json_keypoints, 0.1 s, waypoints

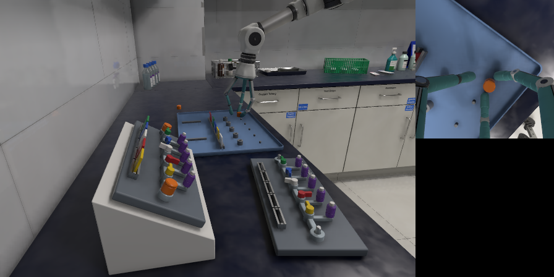R 319 -688 22, 13 -10 -99, -96 24 -15, 34, tips 0 -24 200, 20 12 200, -20 12 200. Base. Camera 883 165 326, -41 -83 -38, -89 45 -2
{"arm": {"points": [303.9, -676.6, 140.5, 345.2, -694.4, 26.0, 292.9, -681.6, 18.1], "thumb": [0.0, -23.6, 199.5], "index": [20.4, 11.9, 200.0], "middle": [-20.4, 11.8, 199.8]}, "base": [0.0, 0.0, 0.000]}

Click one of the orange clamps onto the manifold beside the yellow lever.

{"arm": {"points": [307.9, -682.3, 187.1, 339.6, -692.8, 68.7, 287.0, -679.6, 65.9], "thumb": [0.0, -23.7, 199.5], "index": [20.1, 11.6, 199.2], "middle": [-19.9, 11.4, 199.1]}, "base": [0.0, -0.5, 0.000]}
